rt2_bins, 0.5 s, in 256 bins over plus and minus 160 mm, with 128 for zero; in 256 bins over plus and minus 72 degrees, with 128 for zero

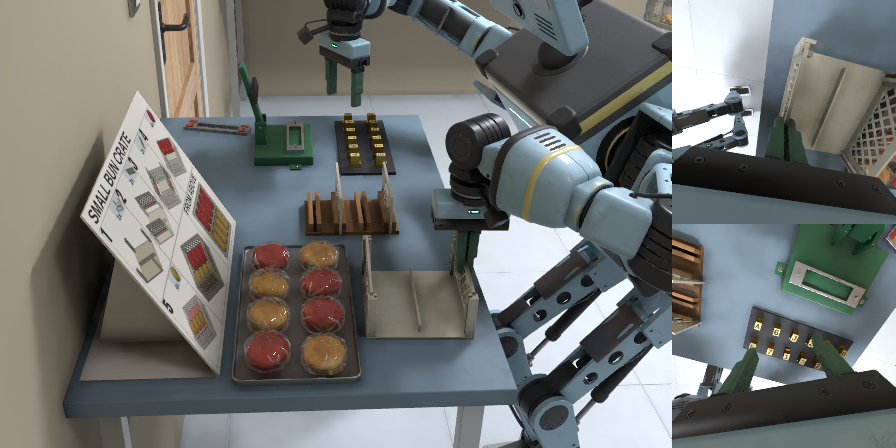R 458 -279 148, 0 0 -100, 36 -93 0, 75. L 405 264 72, 0 0 -100, 97 -23 0, 3. Base. Camera 858 1221 756, -21 -83 -51, -97 24 1

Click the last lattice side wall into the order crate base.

0 128 128 128 128 128 128 81 128 129 138 128 128 128 253 128 128 128
